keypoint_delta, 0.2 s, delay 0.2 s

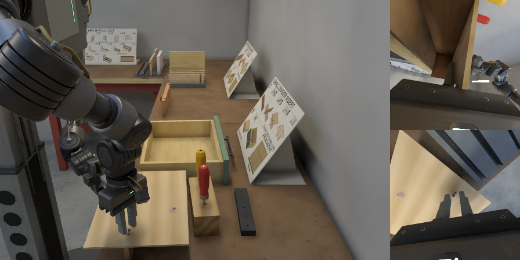R -166 548 626, 0 100 0, -59 0 -81, 22. L -248 581 827, 68 0 -74, 0 -100 0, 5. Base. Camera 1469, 0 42 91, 100 0 0

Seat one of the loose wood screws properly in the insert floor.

R498505502501500500501500501 L500500500500504500500495500
